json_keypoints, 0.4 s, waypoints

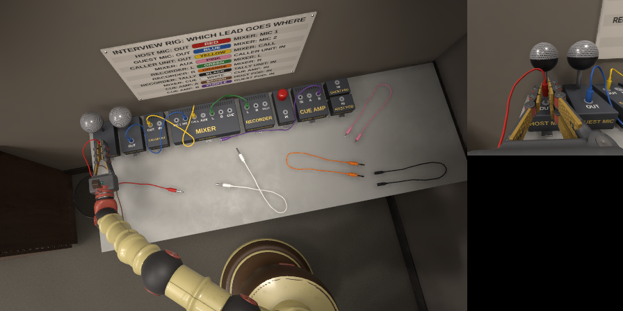R 565 757 92, 95 29 -7, 29 -96 0, 12. Base. Camera 327 219 1294, 21 3 -98, 11 -99 -1
{"arm": {"points": [450.8, 721.6, 99.8, 560.5, 772.2, 91.6, 570.0, 741.3, 91.6]}, "base": [0.0, 0.0, 0.000]}

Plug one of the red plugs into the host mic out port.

{"arm": {"points": [449.8, 721.4, 89.4, 561.2, 766.4, 81.2, 567.2, 746.8, 81.2]}, "base": [0.0, 0.1, 0.000]}
